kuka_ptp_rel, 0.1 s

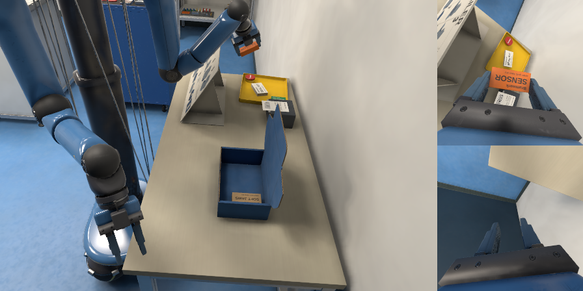R joints -11 18 86 -8 -70 14, 664 -127 1032, 57 -2 -82, 3 100 0, 44. L joints 68 -3 141 -32 -111 -101, 106 571 1179, -32 53 -79, 32 84 43, 79. Torso joints 840. Base. Camera 1038 -158 1677, -62 41 -67, 51 86 6

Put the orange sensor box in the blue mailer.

R: PTP_REL {A1 0.01, A2 -0.03, A3 0.05, A4 0.01, A5 -0.01, A6 -0.01}
L: PTP_REL {A1 -5.42, A2 -0.60, A3 -1.33, A4 -1.14, A5 -0.14, A6 2.32}
L: GRIP(68.9)
